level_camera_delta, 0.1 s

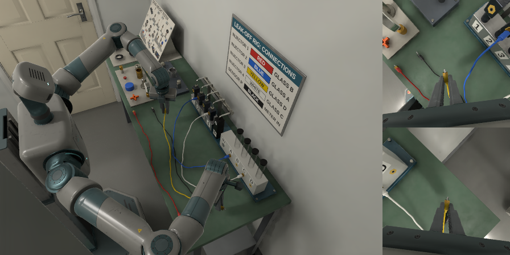R 113 1072 480, 10 99 -7, -50 -1 -87, 12. L -143 1026 996, 0 99 13, 99 1 -13, 12. Base. Camera 1129, 0 76 65, 100 1 0

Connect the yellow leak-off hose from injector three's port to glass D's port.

R529497523500477499488 L540480497499525499488 B500500500
